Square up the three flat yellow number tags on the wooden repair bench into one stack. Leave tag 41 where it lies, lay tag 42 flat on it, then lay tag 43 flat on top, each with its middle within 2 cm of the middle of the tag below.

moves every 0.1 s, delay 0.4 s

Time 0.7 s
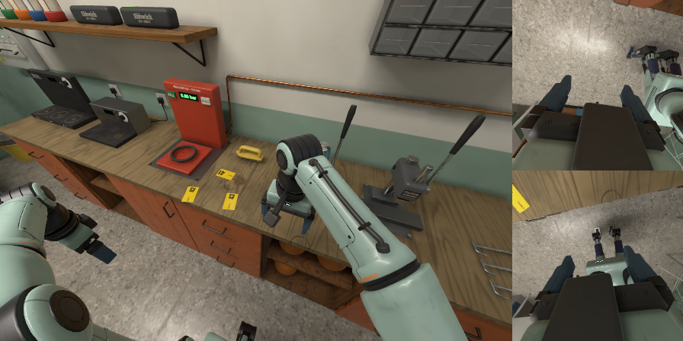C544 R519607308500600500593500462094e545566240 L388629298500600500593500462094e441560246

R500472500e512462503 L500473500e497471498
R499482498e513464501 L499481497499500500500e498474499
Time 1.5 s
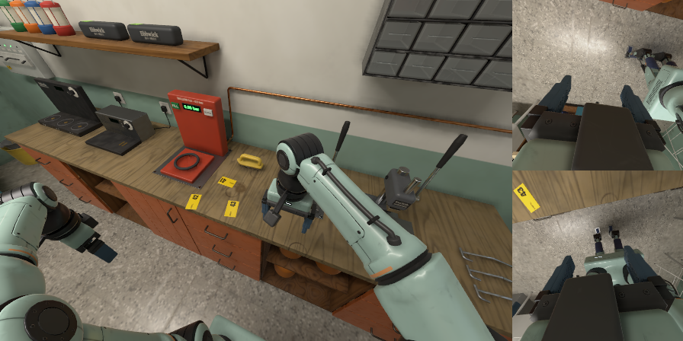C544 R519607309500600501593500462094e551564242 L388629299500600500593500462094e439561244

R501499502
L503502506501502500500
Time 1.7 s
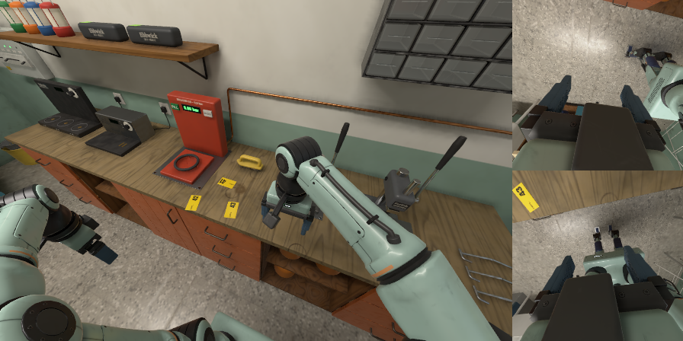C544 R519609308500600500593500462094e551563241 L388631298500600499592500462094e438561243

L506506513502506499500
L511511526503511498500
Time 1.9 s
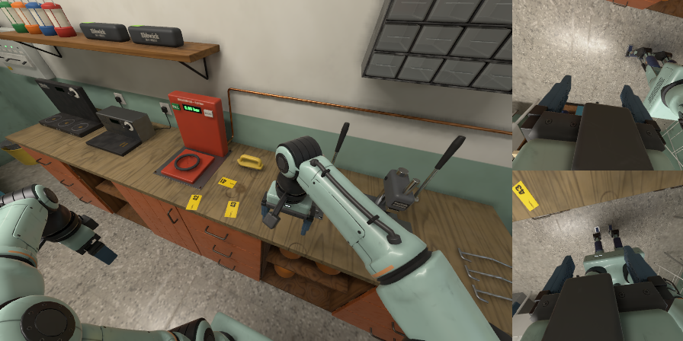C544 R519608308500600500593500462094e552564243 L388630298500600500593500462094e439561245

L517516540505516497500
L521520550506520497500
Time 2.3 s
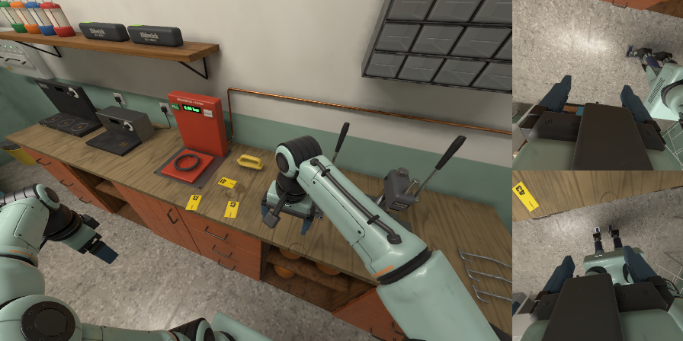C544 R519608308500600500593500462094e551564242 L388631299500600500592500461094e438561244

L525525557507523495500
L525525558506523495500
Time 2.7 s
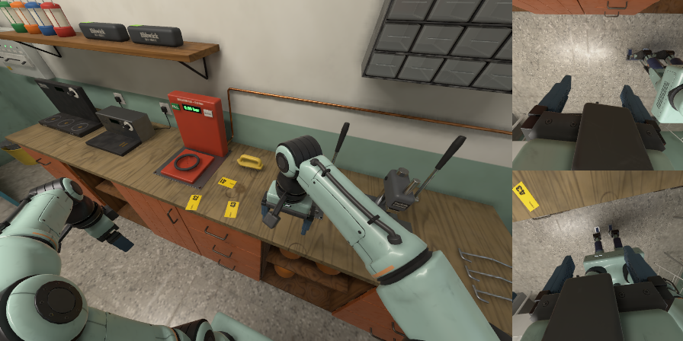C544 R519608308500600500593500462094e551564242 L394636313504600505583500444094e436562251

L525526556505523493500
L525527556505523493500
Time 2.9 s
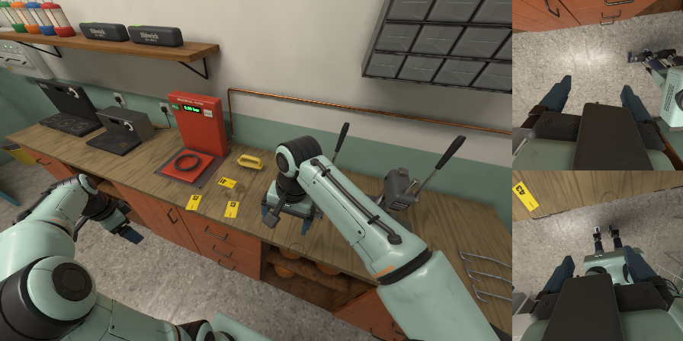C544 R519608308500600500593500462094e551564242 L398640321508599508575500434094e435563257

L525527556504523493500
L526528555504523493500
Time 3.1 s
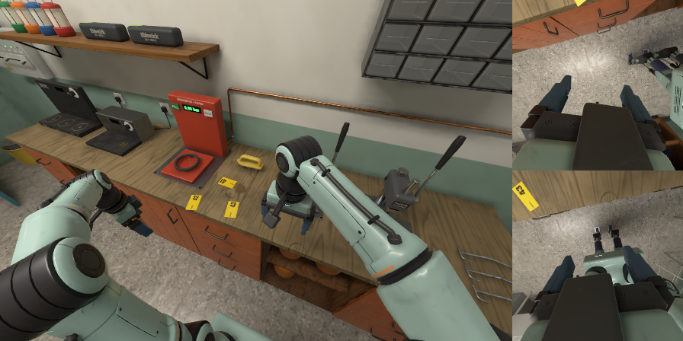C544 R519608308500600500593500462094e551564242 L402644330512599510566499425094e434565264

L526528554504523493500
L526529553504523492500
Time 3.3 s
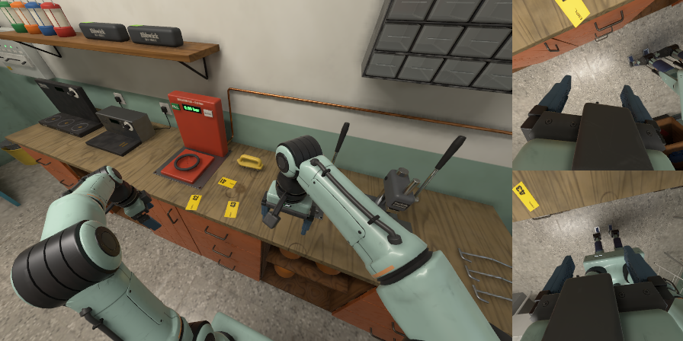C544 R519608308500600500593500462094e551564242 L406648339517598511556499417094e434567272

L525530553503523492500
L524532551502523492500
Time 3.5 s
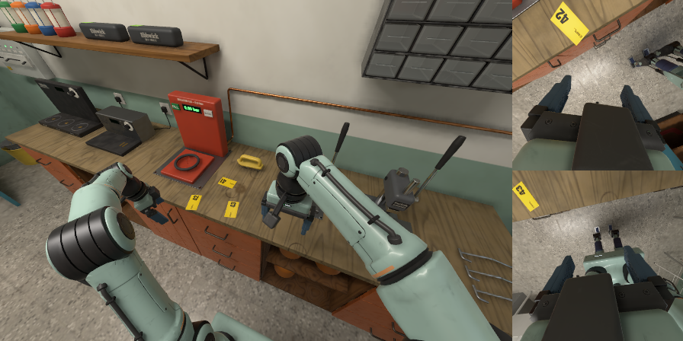C544 R519608308500600500593500462094e551564242 L410652348522597510546499411094e434571281

L524534549501523492500
L521535543501521492500
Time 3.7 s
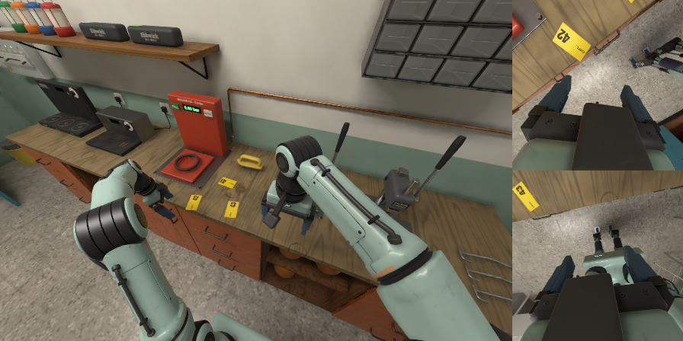C544 R519608308500600500593500462094e551564242 L414656356527596509534499406094e434576290

L517534534501518493500
L511530522501513495500
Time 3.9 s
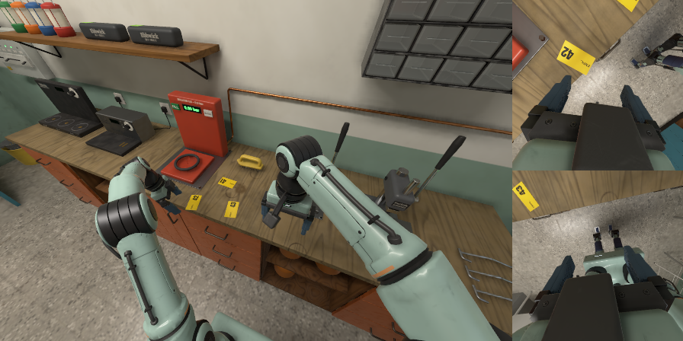C544 R519608308500600500593500462094e551564242 L418661364532595507522499403094e434583298

L506523512501508497500
L503516506
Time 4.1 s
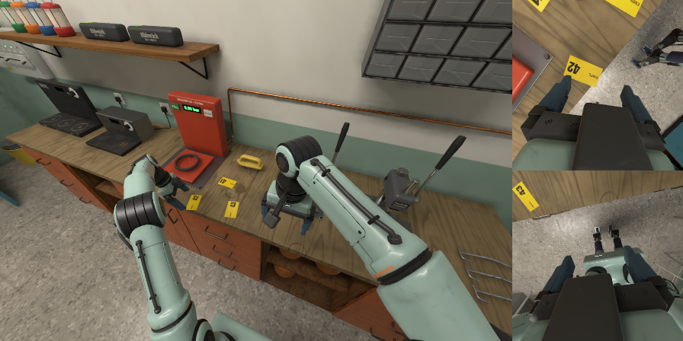C544 R519608308500600500593500462094e551564242 L421666372536593503510499400094e433592306

L501510502
hold
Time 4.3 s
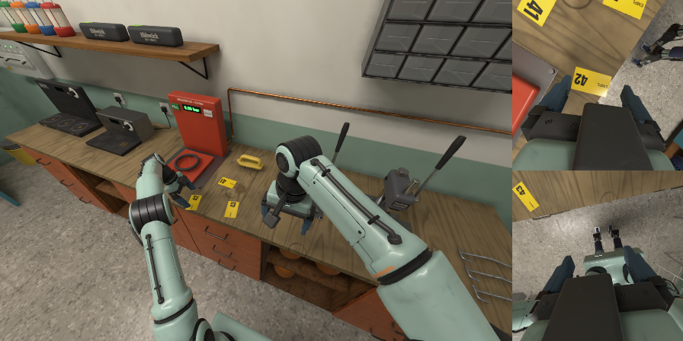C544 R519608308500600500593500462094e551564242 L424671378540592499499499400094e432603313

L500503500
hold
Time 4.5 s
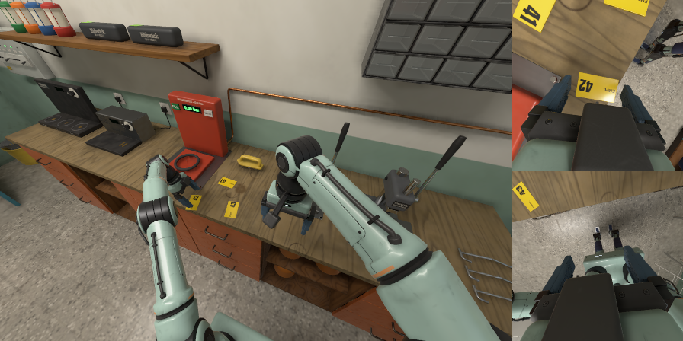C544 R519608308500600500593500462094e551564242 L426675381542591497493500400094e432609315

hold
hold
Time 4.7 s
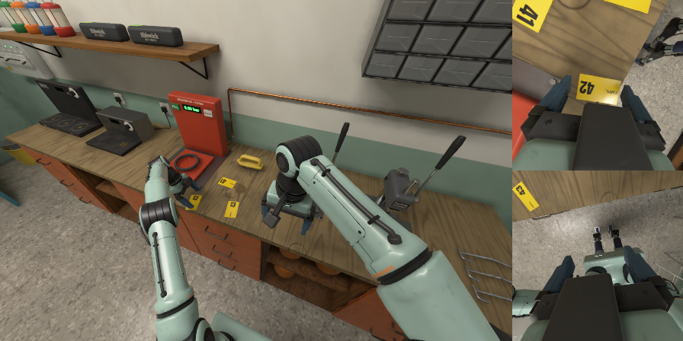C544 R519608308500600500593500462094e551564242 L426677381542591496492500400094e432611316

L500504497
L500508494
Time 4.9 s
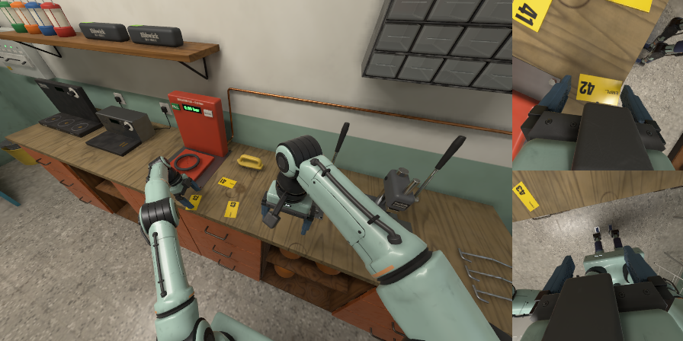C544 R519608308500600500593500462094e551564242 L426678381542591497492500400094e432611316

L501511494
L501510496
L500508498
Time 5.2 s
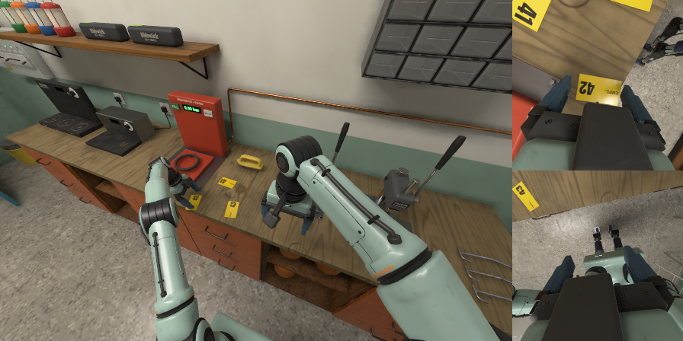C544 R519608308500600500593500462094e551564242 L426678381542591497492500400094e432611316

L500506499
hold
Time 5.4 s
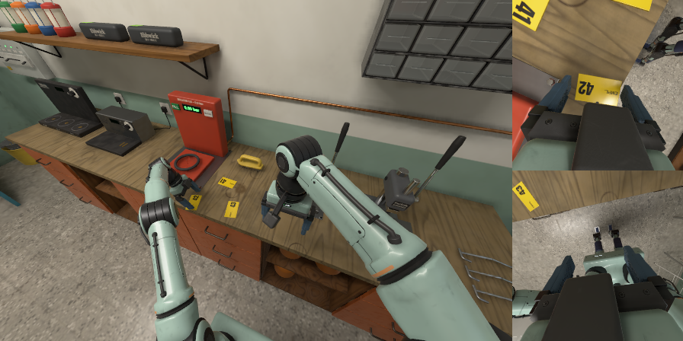C544 R519608308500600500593500462094e551564242 L426679381542591497492500400094e432611316

hold
L500501500
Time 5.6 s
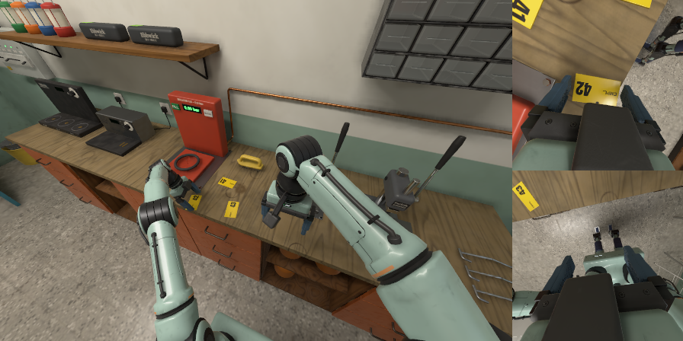C544 R519608308500600500593500462094e551564242 L426681380542591497492500400094e432610316

L500501500499501500481
hold
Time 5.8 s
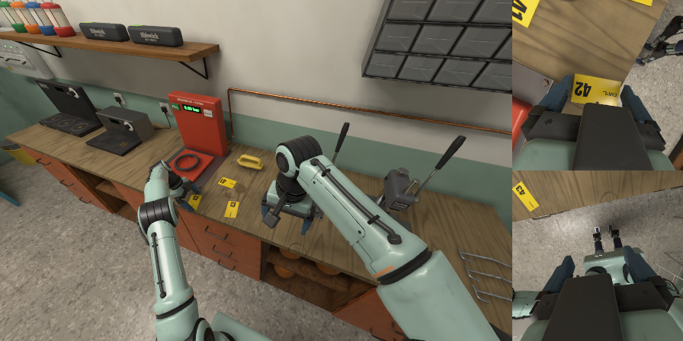C544 R519608308500600500593500462094e551564242 L426682380542591497492500400094e431610316

hold
L500501500500500500500
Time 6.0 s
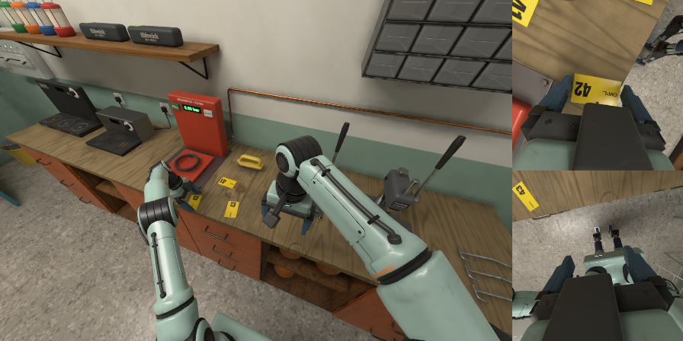C544 R519608308500600500593500462094e551564242 L426682380542591497492500400094e431610316

hold
hold
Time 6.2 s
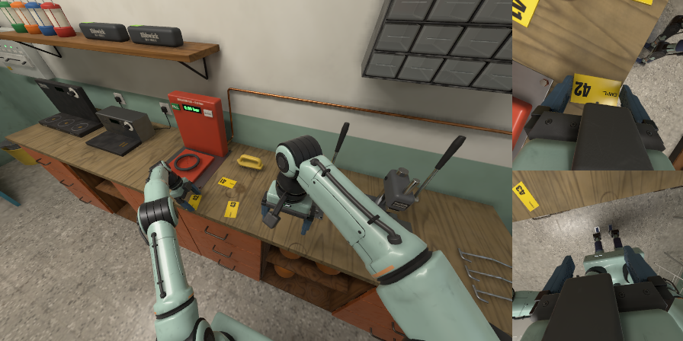C544 R519608308500600500593500462094e551564242 L426682380542591497491500400089e431610316

hold
hold
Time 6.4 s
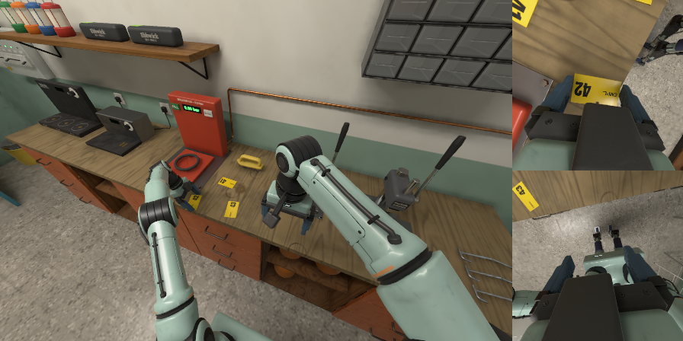C544 R519608308500600500593500462094e551564242 L426682380542591496491500400089e431610316

L500496500
L502490501499498500500
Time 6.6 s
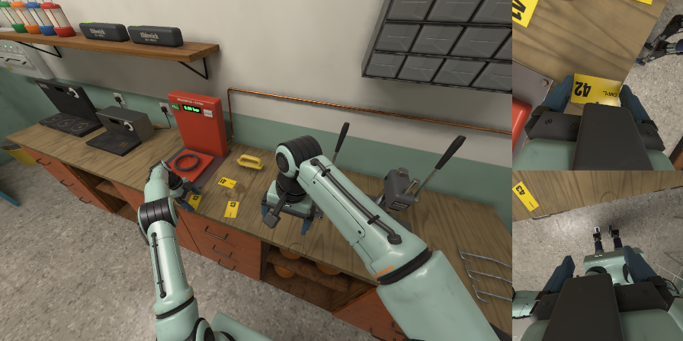C544 R519608308500600500593500462094e551564242 L426682380542591497491500400089e431610316

L508483508500492500500
L517478516500483500500
L528479527500472500500
L536481536500464500500
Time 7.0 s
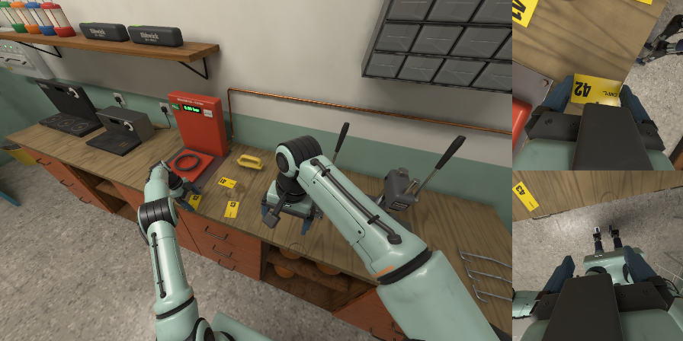C544 R519608308500600500593500462094e551564242 L426682380542591497491500400089e431610316

L542486542500458500500
L544489545500456500500
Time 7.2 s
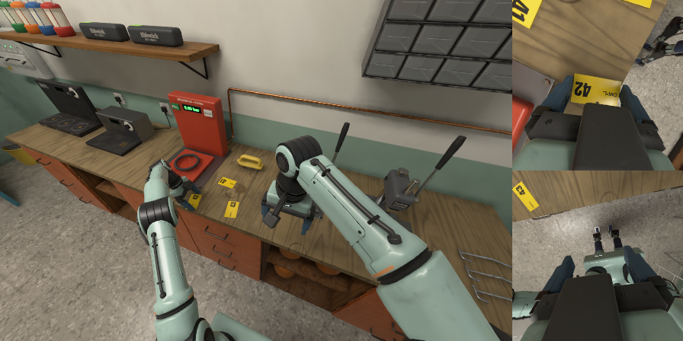C544 R519608308500600500593500462094e551564242 L426680380542591497493500400089e432609315

L546492546500455500500
L545493546501454500500
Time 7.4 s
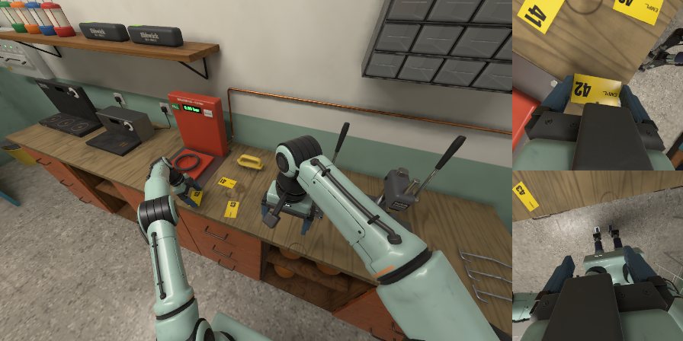C544 R519608308500600500593500462094e551564242 L430676383542591502505500400089e434606315

L545495545501454500500
L543496543501455500500
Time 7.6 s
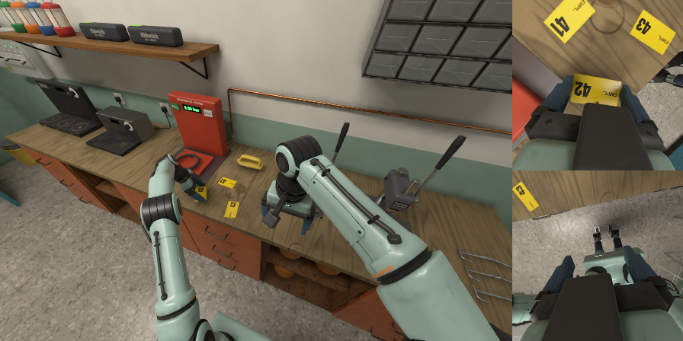C544 R519608308500600500593500462094e551564242 L436674390541591511526500404089e437603315

L538499538501461500500
L531501531501469500500
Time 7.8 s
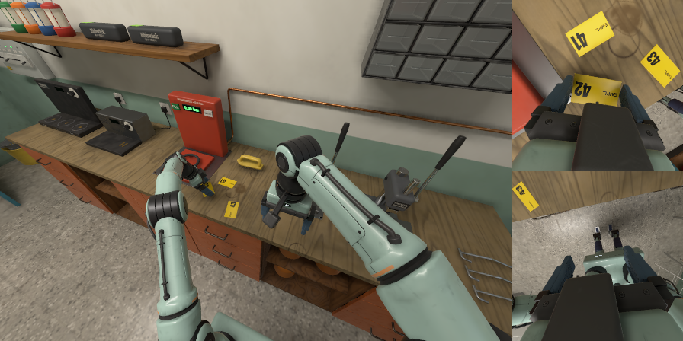C544 R519608308500600500593500462094e551564242 L443673397537591520548500413089e442601315

L520504520501480499500
L510505511
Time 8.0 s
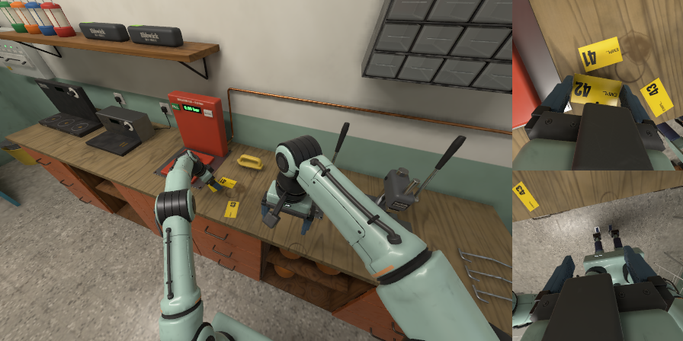C544 R519608308500600500593500462094e551564242 L450672404531591529568500427089e448600316

hold
L501502501500499500500
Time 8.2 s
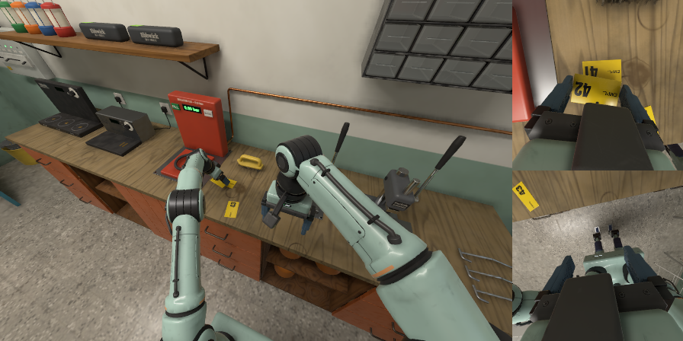C544 R519608308500600500593500462094e551564242 L456671410523591535583500444089e455601318

hold
hold
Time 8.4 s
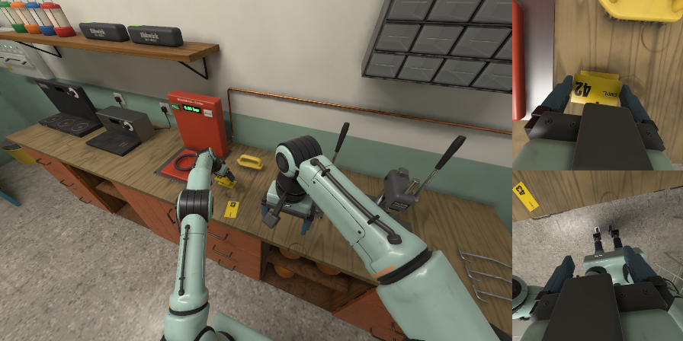C544 R519608308500600500593500462094e551564242 L460672414518591538590500456089e459603319

L502508500
L503516500
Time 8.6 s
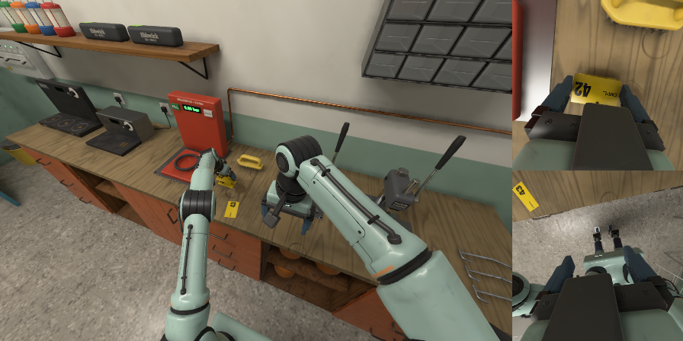C544 R519608308500600500593500462094e551564242 L461673415517590539591500460089e460604319

L504522501e506510504
L503521501500499500500
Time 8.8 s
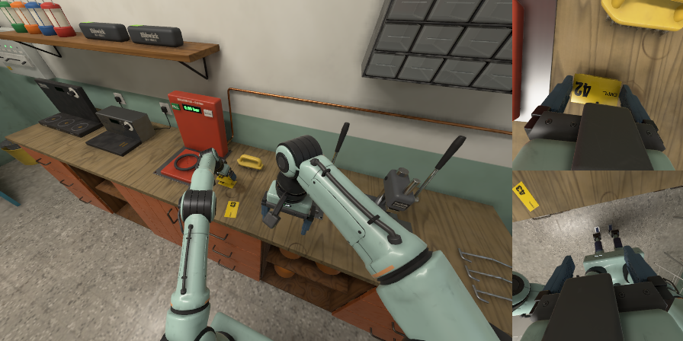C544 R519608308500600500593500462094e551564242 L461673415517590539592500460089e460604319

L502517501
L501511500
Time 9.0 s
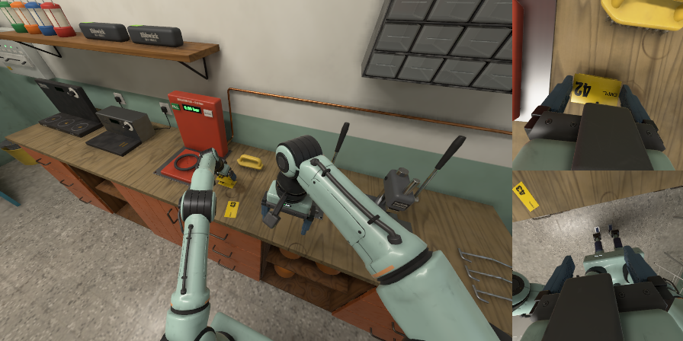C544 R519608308500600500593500462094e551564242 L461674415517591539592500460089e461604320

hold
L500504500500500500510
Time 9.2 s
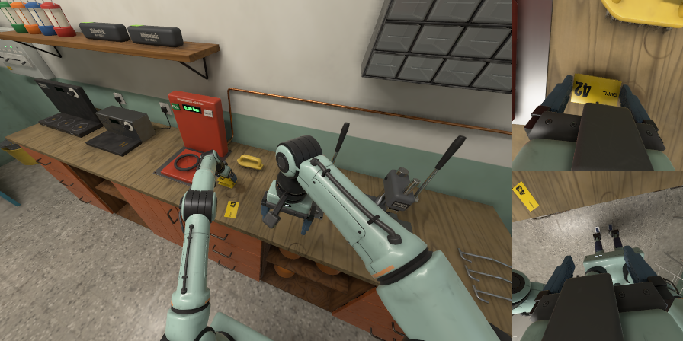C544 R519608308500600500593500462094e551564242 L462676415517591539591500460089e461605320

hold
L500501500
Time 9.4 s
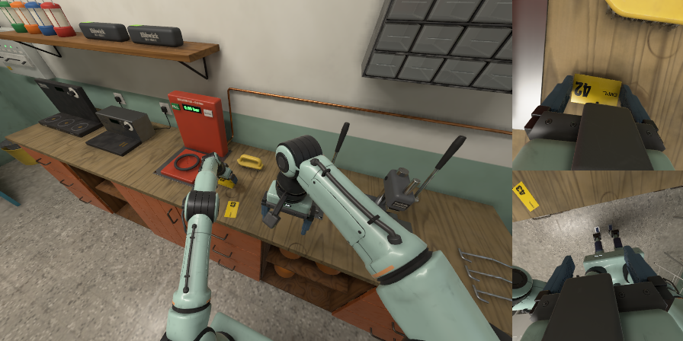C544 R519608308500600500593500462094e551564242 L462679415517591539592500460089e462607321

hold
hold
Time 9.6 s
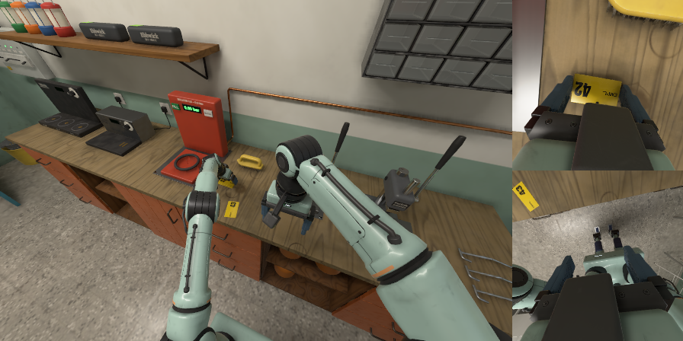C544 R519608308500600500593500462094e551564242 L462681415517591539592500460089e462607321

hold
L500494500
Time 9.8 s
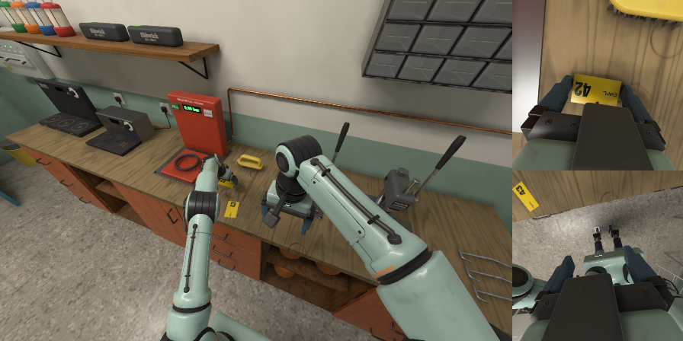C544 R519608308500600500593500462094e551564242 L462681415517591539592500460094e462607321

L501489498500501500500
L503483491500508500500
L506481481500517500500
L509483467500529500500
L512486455500538500500
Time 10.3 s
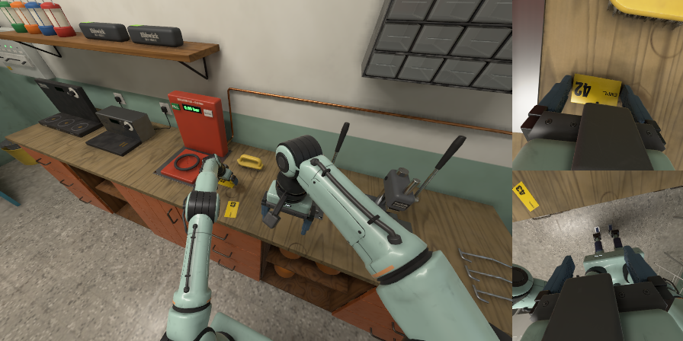C544 R519608308500600500593500462094e551564242 L462681415517591539592500460094e462607321

L514491446500543500500
L515494442500546500500
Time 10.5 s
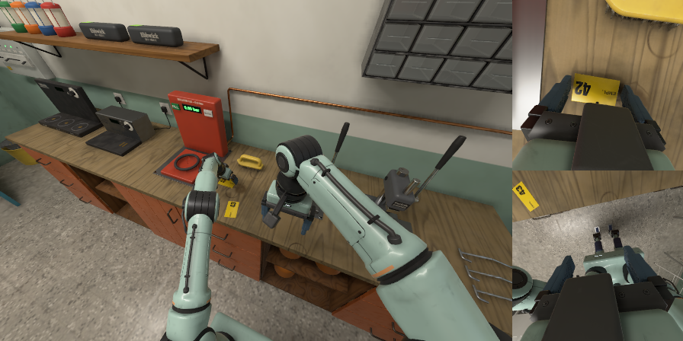C544 R519608308500600500593500462094e551564242 L463679415517591539591500459094e462606320

L515498439499546500500
L515500439499547500500
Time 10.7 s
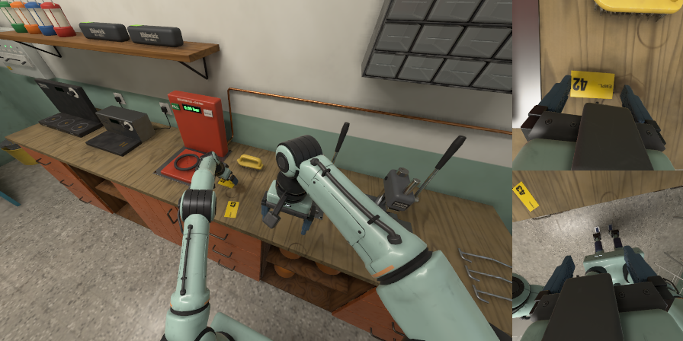C544 R519608308500600500593500462094e551564242 L464676411522591536585500448094e460601318

L514503440499547500500
L513505443500546500500
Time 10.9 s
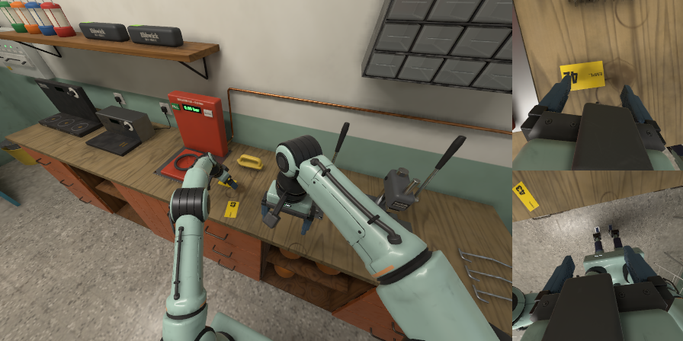C544 R519608308500600500593500462094e551564242 L466674403529591531572500430094e457596315

L510507450500540500500
L508509460499532500500
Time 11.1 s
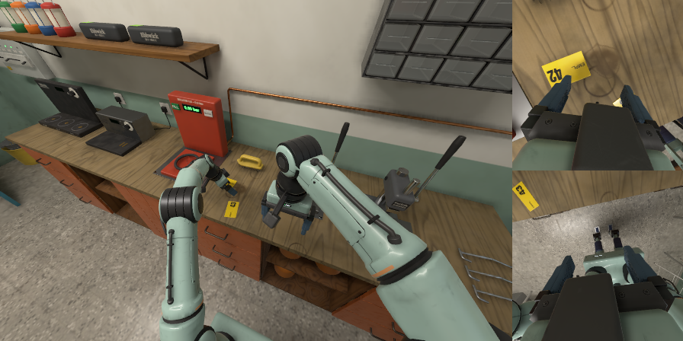C544 R519608308500600500593500462094e551564242 L468673394536591523553501415094e453592312

L505511474499521500500
L503512487
